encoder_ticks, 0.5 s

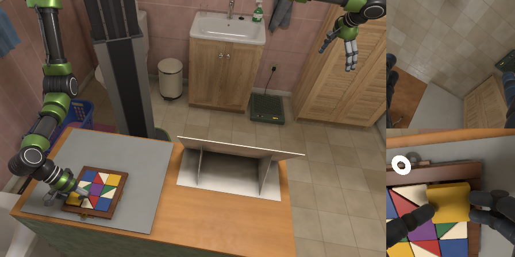R joints 18 19 76 40 -86 103, 598 -315 47, 0 1 -100, -50 -86 -1, 37, tips 0 -26 129, 12 28 131, -12 28 131. L joints 45 90 1 -29 -110 -48, 546 752 388, 10 10 -99, -99 0 -10, 126, tips 0 75 145, 12 -74 147, -12 -74 147. Torso joints 755. Base. Camera 1108 -77 897, -60 26 -75, 36 93 3
2256,2267,2916,2499,1065,3216,37,0,-26,129,12,28,131,-12,28,131,2558,3067,2061,1718,792,1502,126,0,75,145,12,-74,147,-12,-74,147,755,0,0,2048

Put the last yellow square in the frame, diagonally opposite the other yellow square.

2254,2271,2888,2499,1080,3199,22,0,-12,122,12,17,127,-12,16,126,2558,3067,2061,1718,792,1502,126,0,75,145,12,-74,147,-12,-74,147,755,0,0,2048
